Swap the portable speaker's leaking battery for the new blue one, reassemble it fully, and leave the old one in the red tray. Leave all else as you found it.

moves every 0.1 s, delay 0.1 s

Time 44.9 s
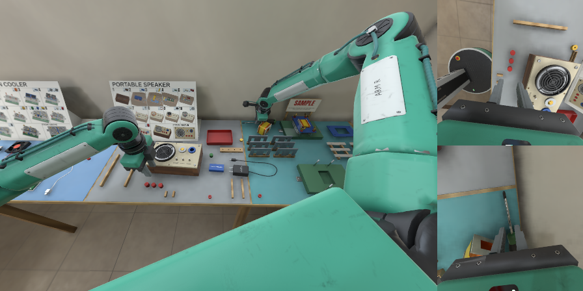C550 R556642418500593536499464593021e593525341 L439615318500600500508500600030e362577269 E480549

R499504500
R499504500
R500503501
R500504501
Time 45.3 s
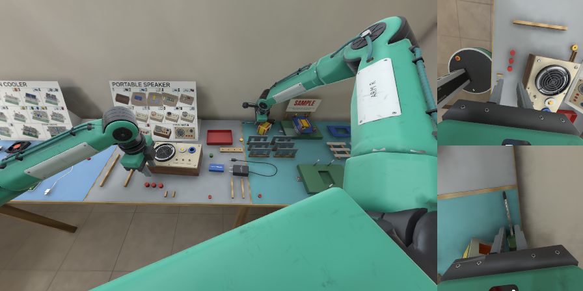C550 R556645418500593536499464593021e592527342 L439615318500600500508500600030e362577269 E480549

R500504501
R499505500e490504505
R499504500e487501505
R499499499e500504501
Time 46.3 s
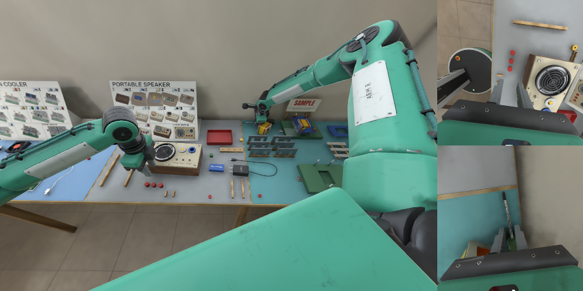C550 R556646419500593536499464593021e591528343 L439614318500600500508500600030e362577269 E480549

R503498501500500500480
hold
R500500499
hold
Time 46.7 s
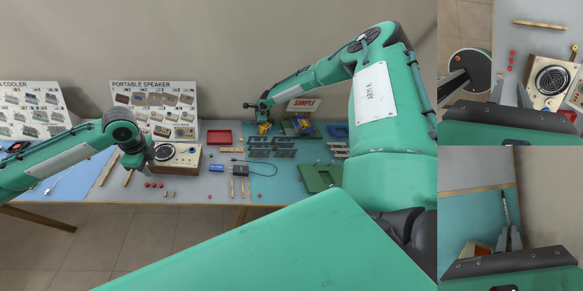C550 R556646420500593536499464593005e591529342 L439614318500600500508500600030e362577269 E480549

hold
hold
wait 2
R500492499
R499485499
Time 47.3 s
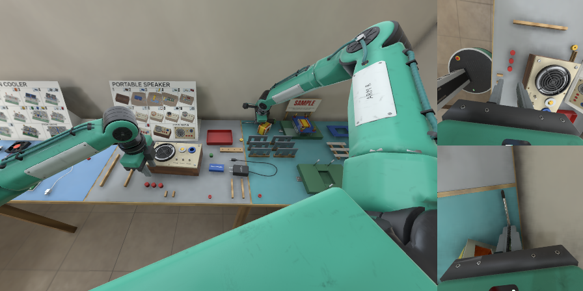C550 R556646420500593536499464593005e592528342 L439614318500600500508500600030e362577269 E480549

R499480499
R499482498
R500488498
hold
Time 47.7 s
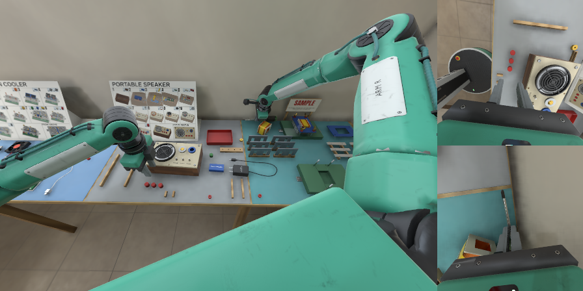C550 R556640420500593536499464593005e593525340 L439614318500600500508500600030e362577269 E480549

hold
R499498499
hold
hold
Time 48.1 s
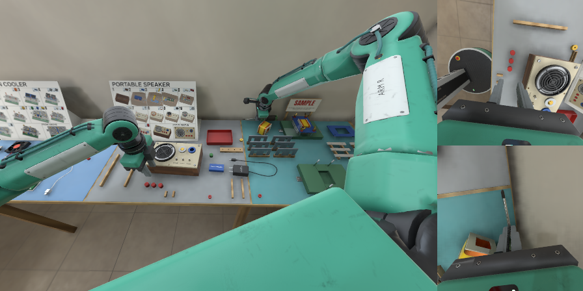C550 R556639419500593536499464593005e594525340 L439614318500600500508500600030e362577269 E480549

hold
R500498499
R500494499e496496502 L500494499e500495500
R500486499e496489502 L500487499e500488500
R499481499e497485502 L499483498e500484500
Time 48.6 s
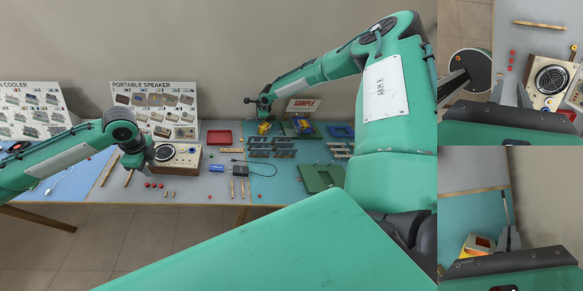C550 R556639419500593536499464593005e594525340 L440614318500600500508500600030e362578269 E480549

R500484498e498489502 L499486498e500487500
Re498496502 L500492499e501493500
hold
R499499499
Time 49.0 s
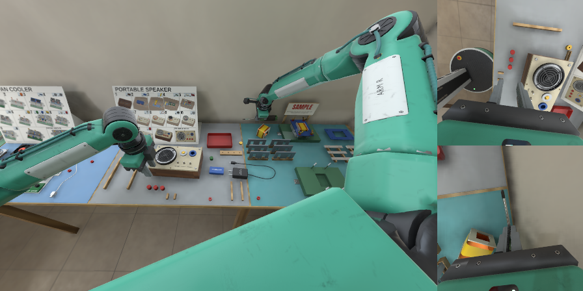C550 R556639420500593536499464593005e593525340 L440615318500600500508500600030e362578269 E480549

hold
hold
R500489498 L506493500503503499530
R500481498 L514486502506508497500
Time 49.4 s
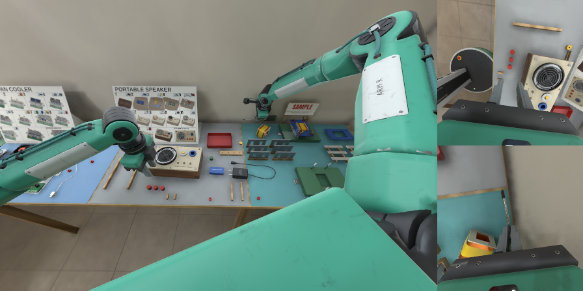C550 R556638419500593536499464593005e594524340 L441614319501600501510499600036e362577269 E480549

R500471495500499499500 L526476504509513495500
R499466489500496499500 L536469506513517493500
R498468477500491498500 L542463508515521492500
R496474464499486496500 L546459508517523492500
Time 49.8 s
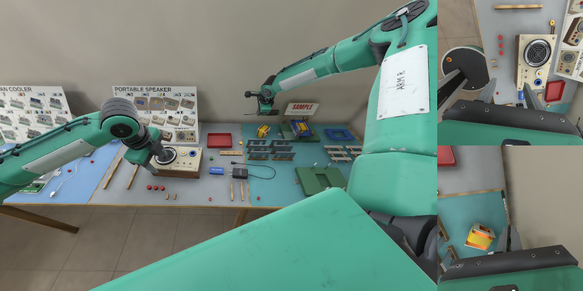C550 R556627417499593536494464593005e597519336 L452604321510598515529483594060e365575273 E480549

R493478457499481494500 L547457508517523491500
R491481455499476493500 L546458508517523491500
R487486461501471492500 L544459507516522492500
R483490469502468491500 L540463506515520492500e516492515
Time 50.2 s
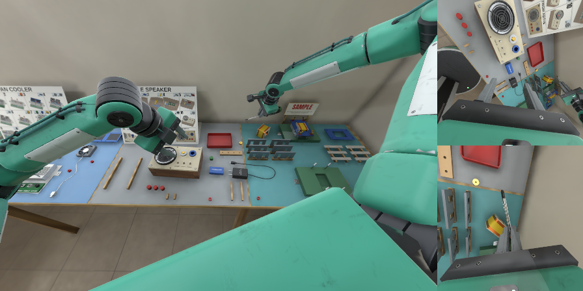C550 R553618399496593535463466586005e605509327 L472586325530590532554457572060e372571282 E480549

R481493476502467491500 L530472504511515494500
R479494479503467491500 L519481502507510496500
R479495480504467492500e508506499 L509490500504505497500
R479494480504467492500e511507498
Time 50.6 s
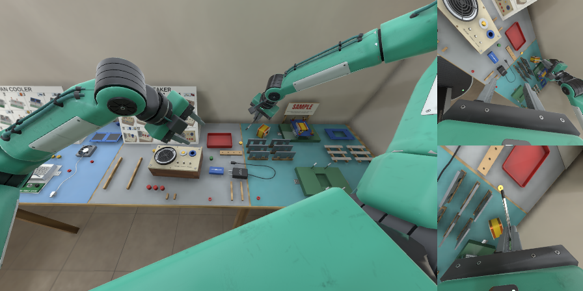C550 R544615388489593536418471550005e609507323 L484575327544582537563443552060e378568287 E480549

R481494480505468494500
R479494480507467495500
R479494481508467496500
R479494480508467496500
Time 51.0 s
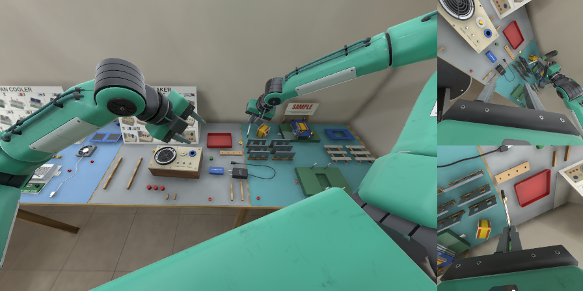C550 R535613380478590537403475502005e612508321 L484575327544582537563442552060e377569287 E480549

R479494480508467497500
R478494480509467498500
R478494479509467499500
R478494478508467500500
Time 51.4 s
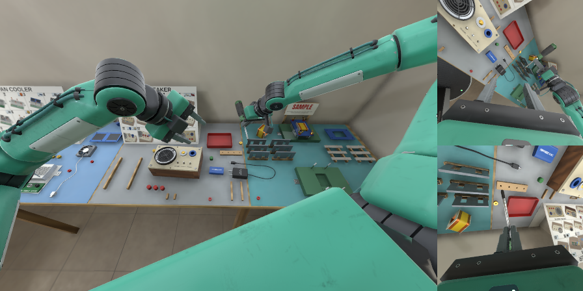C550 R527611373465587535411481458005e614508319 L484575327544582537563442552060e377569287 E480549

R478494477508467502500
R478494478508467504500
R479494478508467504500
R479495477507466504500
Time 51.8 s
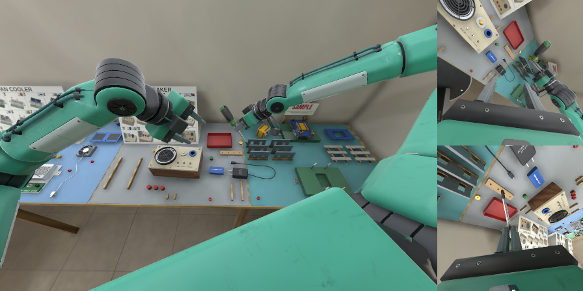C550 R518609364447582523442485419005e618512319 L484575327544582537563442552060e377569287 E480549

R478495475506466506500
R479494475505467507500e513540507
R480493475505466508500e502528510
R480492474504465508500e493520514
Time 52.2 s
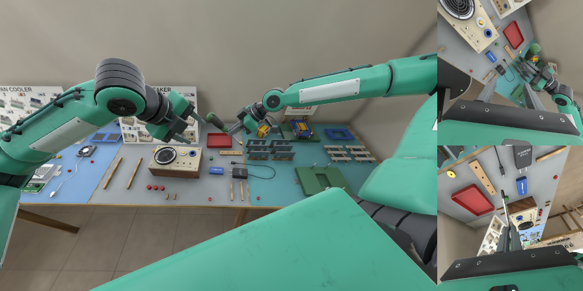C550 R508606353433574496496491400005e625531321 L484575327544582537563442552060e377569287 E480549

R480493474502466509500e487514517
R480494474501466509500e481508520
R483494476501469508500e476505521
R485494478501472508500e476505520
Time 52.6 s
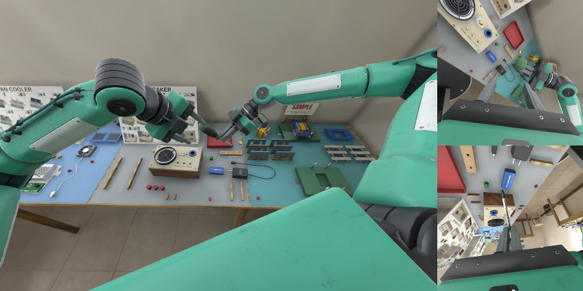C550 R501604344433567468540495408005e620534327 L484575327544582537563442552060e377569287 E480549

R489495483501479506500e481503515
R493496489501486504500e484500511
R497497494500493502500e491499506
hold
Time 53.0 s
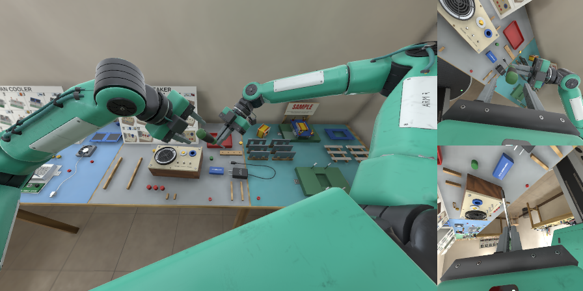C550 R498603338439562450564500423005e613535333 L484575327544582537563442552060e377569287 E480549

hold
hold
hold
R499499498
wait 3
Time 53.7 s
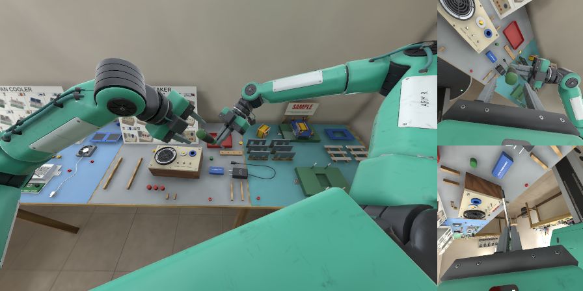C550 R497603338440562450564500423005e612535333 L484575327544582537563442552060e377569287 E480549

L500500500501502501500
L501502500502505502500
L502504501504507503500
L503505502505509504500
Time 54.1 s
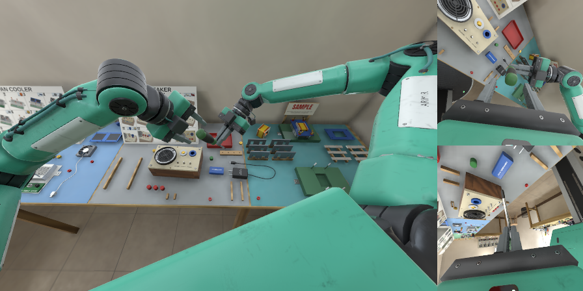C550 R497603338440562450564500423005e612534333 L485575327544582537566443548060e378569287 E480549

L504504502506510505500
L504504502506510505500
L503505503505509504500
L503507503504508504500
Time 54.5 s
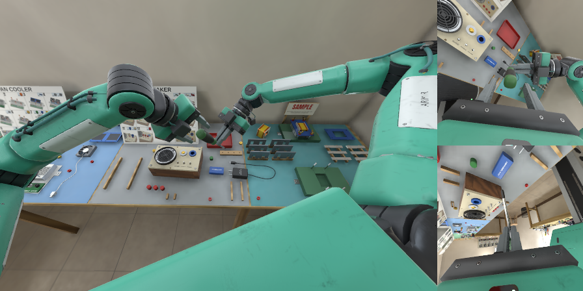C550 R497603338440562450564500423005e612534333 L487578329544582537576444533060e379569288 E480549

L506512505503506503500
L509517507502503501500
L511520508
L511519508
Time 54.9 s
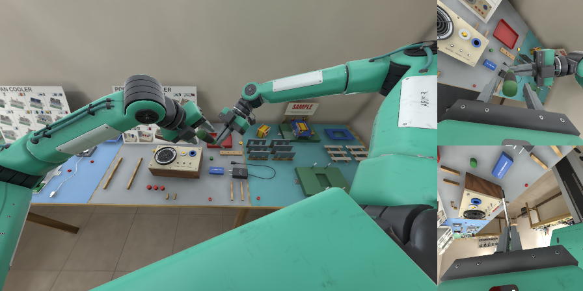C550 R497603338440562450564500423005e612534333 L490584332544582537580446525060e381572289 E480549

L509517506
L507513504
L503507502
hold
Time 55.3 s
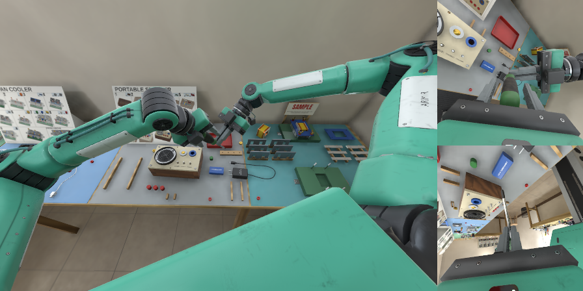C550 R497603338440562450564500423005e612534333 L494591335544582537580446525060e384576291 E480549

hold
L500499498500500500460
L500499499500500500460
L500499499500500500460
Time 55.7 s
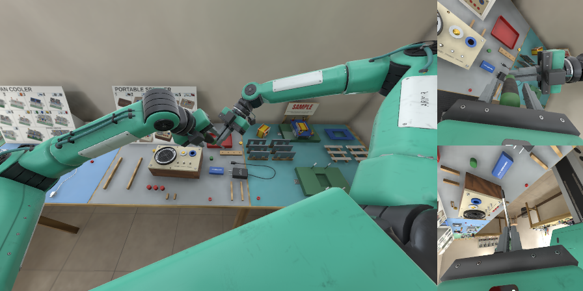C550 R497603338440562450564500423005e612534333 L494591335544582537580446525035e385577291 E480549

L499499498500500500465
L499499498
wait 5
R500499499500500500525
hold
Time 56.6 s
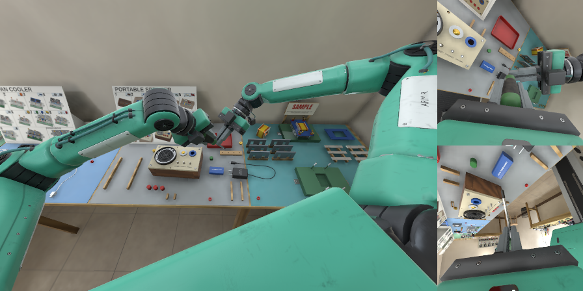C550 R497603337440562450564500423005e612534333 L494591335544582537580446525029e385577291 E480549

hold
hold
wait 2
R501498500
R503495502
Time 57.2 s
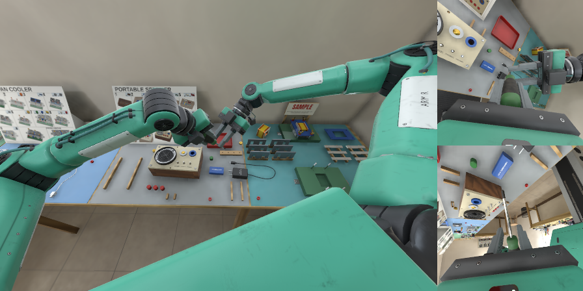C550 R498603338439562450564500423030e612535333 L494592335544582537580446525029e385577291 E480549

R507491505
R511487508
R512486508
R509489506
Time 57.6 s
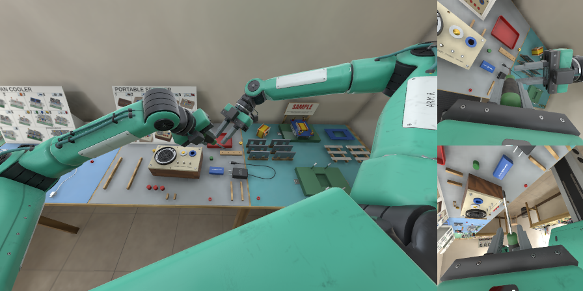C550 R501599340440562450564500423030e614534332 L494592335544582537580446525029e385577291 E480549

R505493503
R501496501
hold
hold
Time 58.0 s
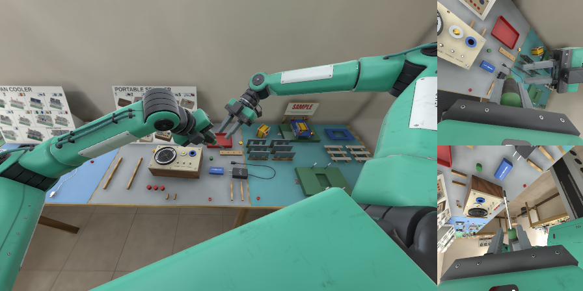C550 R503596343440562450564500423030e616534330 L494592335544582537580446525029e384577291 E480549

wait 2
R501499499
R503499499501500499500
R505499500
R508499501502501498500e502495497
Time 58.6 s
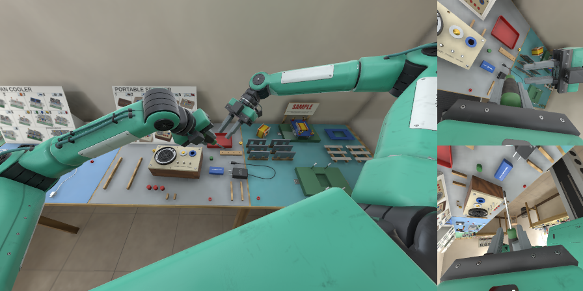C550 R504596343440563450564500423030e617533329 L494592335544582537580446525029e384577291 E480549

R511499502502501497500e503492495
R512498502503501497500e504492494
R514498502503501496500e505494494
R517498502503501496500e507493492
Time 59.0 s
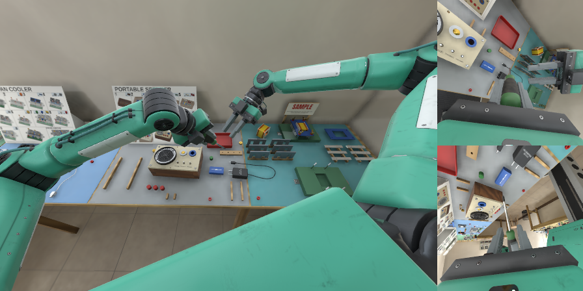C550 R508596344441566453563500422030e619531327 L494591335544582537580446525029e384577291 E480549

R519498503503501496500e507492491
R521498503503502495500e507492490
R523498503503502495500e509492488
R525498503503502495500e510492487
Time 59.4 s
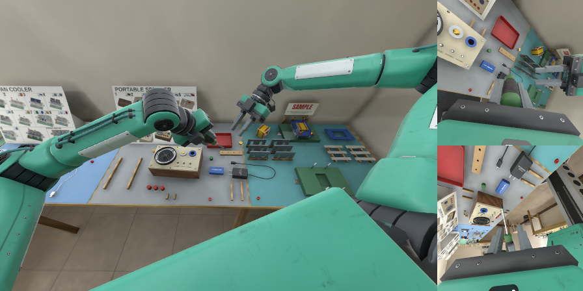C550 R517596346445571457561500421030e623528322 L494592335544582537580446525029e384577291 E480549

R527498503504503494500e511492485
R528497502504503494500e511493484
R529497501503503494500e512495484
R530498500503503494500e512495483
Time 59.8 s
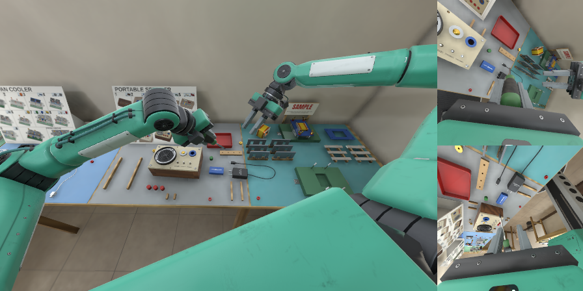C550 R528595348449577463558500418030e629525315 L494591335544582537580446525029e384577291 E480549

R530499500503503494500e512497483
R530500498503503494500e513500482
R529500497502503494500e514503482
R529501496502503495500e513503482
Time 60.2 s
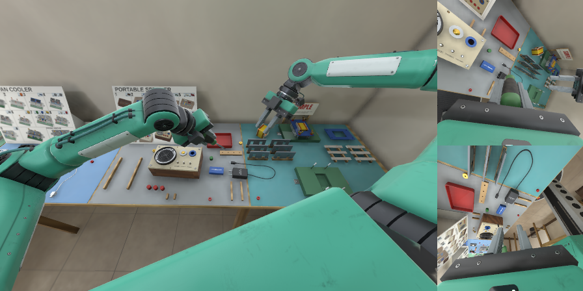C550 R542595349453583469553499415030e635525306 L494592335544582537580446525029e384577291 E480549

R528502496502503495500e512505483
R527502494502503495500e511505483
R524504493501503495500e511508484
R522505492501503496500e511509484
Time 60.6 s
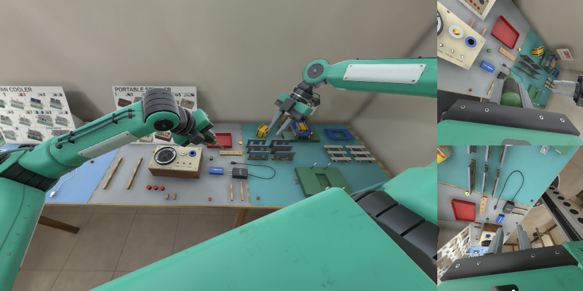C550 R554596347458587474549498413030e642528297 L494592335544582537580446525029e384577291 E480549

R520506492501502496500e511514486
R517507492501501496500e509514489
R514509492501501496500e508516491
R512509492501501496500e507519493
